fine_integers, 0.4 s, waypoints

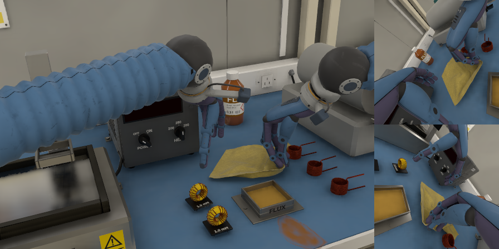R 736 -122 37, 0 0 -100, 85 53 0, 0, tips 12 35 143, 24 41 142, 6 45 143, -11 42 138. L 785 22 81, 0 1 -100, -81 59 0, 116, tips 16 26 139, 23 -111 142, 6 -110 142, -11 -111 138. Camera 144 291 463, 86 -29 -43, -35 -94 -5
73627,-12151,3692,15221,27438,29,0,1235,3461,14349,2385,4126,14239,611,4532,14271,-1062,4158,13780,78512,2233,8078,-14226,27959,101,11620,1555,2647,13871,2282,-11062,14215,591,-11010,14230,-1086,-11090,13768

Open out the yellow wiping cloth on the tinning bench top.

73623,-12177,3686,15224,27433,24,39,1721,6019,13977,1902,2949,13590,559,3696,13851,-1062,4193,13780,78643,2078,7700,-14106,28025,117,10273,1530,678,14142,2281,-10563,14215,592,-10563,14220,-1085,-10649,13751
